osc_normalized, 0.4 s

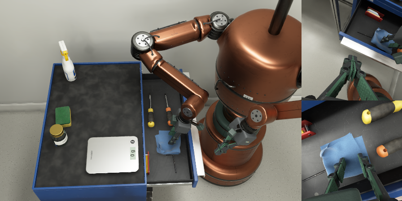R 533 -114 26, 15 -19 -97, -79 -62 0, 39. L 515 115 163, 36 -25 -90, -57 -82 0, 0. Camera 1183 295 1369, -45 -38 -81, -67 74 2

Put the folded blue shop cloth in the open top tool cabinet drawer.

[-0.003, 0.004, 0.041, -0.003, -0.005, 0.018, 0.44, 0.000, 0.000, 0.000, 0.000, 0.000, 0.000, 1.00]
